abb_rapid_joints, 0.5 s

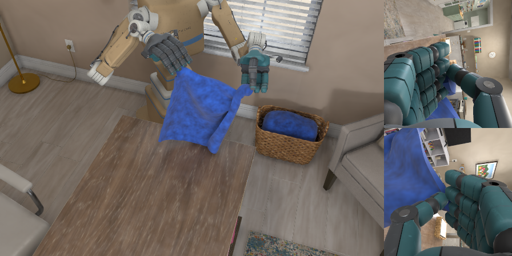R joints 52 59 123 47 -73 44, 651 -259 1237, 95 25 -16, 20 -14 97, 0, tips 0 -14 180, 43 5 183, 14 5 183, -14 5 183, -43 5 183. L joints 67 11 81 34 -61 162, 823 -8 1161, 80 -57 -18, 4 -25 97, 0, tips 0 10 180, 43 -8 184, 14 -8 184, -14 -8 184, -43 -8 184. Torso joints 367. Camera 1728 -751 2145, -61 31 -73, 45 89 0
T_ROB_R: MoveAbsJ [52.0,59.4,123.0,47.5,-73.5,44.2], vmax, fine, tool0;
T_ROB_R: g_MoveTo 0.0;
T_ROB_R: Set_thumb [0.0,-13.5,179.8];
T_ROB_R: Set_index [42.7,5.4,183.4];
T_ROB_R: Set_middle [14.2,5.4,183.4];
T_ROB_R: Set_ring [-14.2,5.5,183.4];
T_ROB_R: Set_little [-42.7,5.3,183.3];
T_ROB_L: MoveAbsJ [67.4,10.6,81.4,33.8,-61.0,161.9], vmax, fine, tool0;
T_ROB_L: g_MoveTo 0.0;
T_ROB_L: Set_thumb [0.0,10.3,180.2];
T_ROB_L: Set_index [42.7,-8.0,183.7];
T_ROB_L: Set_middle [14.2,-8.0,183.7];
T_ROB_L: Set_ring [-14.2,-8.1,183.7];
T_ROB_L: Set_little [-42.7,-8.0,183.7];
Set_torso [367.1];

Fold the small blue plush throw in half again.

T_ROB_R: MoveAbsJ [66.2,44.6,106.6,37.5,-82.0,6.4], vmax, fine, tool0;
T_ROB_R: g_MoveTo 0.1;
T_ROB_R: Set_thumb [0.0,10.0,168.1];
T_ROB_R: Set_index [42.7,-4.6,178.9];
T_ROB_R: Set_middle [14.2,-4.8,179.1];
T_ROB_R: Set_ring [-14.2,-4.8,179.1];
T_ROB_R: Set_little [-42.7,-4.6,178.9];
T_ROB_L: MoveAbsJ [54.2,8.9,89.2,47.0,-56.6,147.0], vmax, fine, tool0;
T_ROB_L: Set_thumb [0.0,-14.0,167.4];
T_ROB_L: Set_index [42.7,2.4,179.2];
T_ROB_L: Set_middle [14.2,2.5,179.2];
T_ROB_L: Set_ring [-14.2,2.4,179.2];
T_ROB_L: Set_little [-42.7,2.5,179.2];
